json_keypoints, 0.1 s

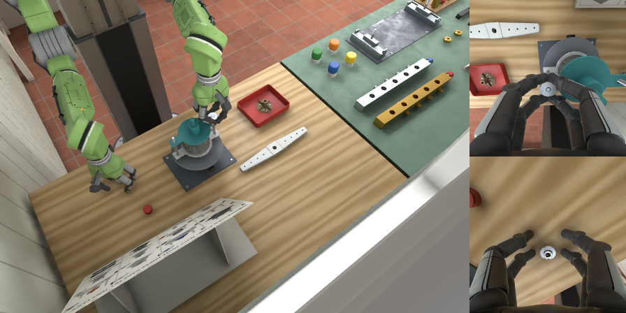R 449 -251 15, 0 0 -100, -64 -76 0, 43, tips 19 -29 147, 18 29 146, -18 30 146, -18 -29 146. L 513 61 175, 0 0 -100, -8 -100 0, 0, tips 19 6 145, 18 -6 146, -18 -3 145, -18 3 145. Base. Camera 1019 -218 901, -43 30 -85, 58 82 0
{"right": {"points": [449.0, -251.3, 134.8, 469.3, -227.4, 14.8, 429.0, -275.3, 14.7], "thumb": [18.6, -29.3, 146.8], "index": [18.4, 29.3, 146.4], "middle": [-18.4, 29.7, 146.4], "ring": [-18.4, -29.3, 146.4]}, "left": {"points": [513.4, 61.3, 294.8, 512.4, 51.4, 174.8, 514.0, 71.4, 174.8], "thumb": [19.3, 6.4, 144.8], "index": [18.4, -6.1, 145.8], "middle": [-18.4, -2.5, 144.9], "ring": [-18.4, 3.4, 145.2]}, "base": [0.0, 0.0, 0.000]}

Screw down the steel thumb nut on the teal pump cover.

{"right": {"points": [448.7, -251.4, 135.0, 469.1, -227.5, 15.1, 428.7, -275.4, 15.0], "thumb": [18.1, -30.0, 146.5], "index": [18.4, 29.9, 146.8], "middle": [-18.4, 30.1, 146.9], "ring": [-18.4, -29.3, 146.5]}, "left": {"points": [513.6, 61.4, 296.2, 507.8, 53.0, 176.2, 519.0, 70.3, 176.2], "thumb": [18.0, -2.5, 139.8], "index": [18.4, 12.3, 136.8], "middle": [-18.4, 12.5, 136.8], "ring": [-18.4, -13.2, 136.7]}, "base": [0.0, -0.1, 0.000]}
